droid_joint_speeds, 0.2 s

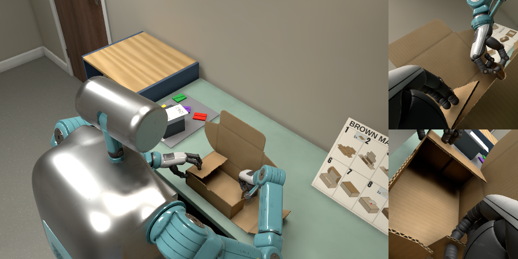R joints 43 25 -40 92 62 -74 -33, 489 -93 44, 1 0 -100, 32 95 0, 0, tips 18 36 106, 20 50 107, 6 46 61. L joints -13 23 -19 134 16 -33 0, 392 97 83, 50 -33 -80, -70 40 -60, 48, tips 16 -18 124, 21 -78 125, 4 -83 125. Torso joints 346. Base. Camera -238 -596 1146, 50 54 -67, 73 -68 0

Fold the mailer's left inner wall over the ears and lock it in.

[0.00, -0.01, 0.00, -0.01, 0.00, 0.00, 0.00, 1.00, 0.000, 0.000, 0.000, 0.000, 0.000, 0.000, 0.000, 0.000, 0.000, 0.21, 0.50, -0.21, -0.31, 0.44, 0.60, -0.16, 0.54, -0.002, 0.007, 0.002, 0.000, 0.000, 0.000, 0.000, 0.007, 0.000, 0.000, 0.000, 0.000, 0.00]
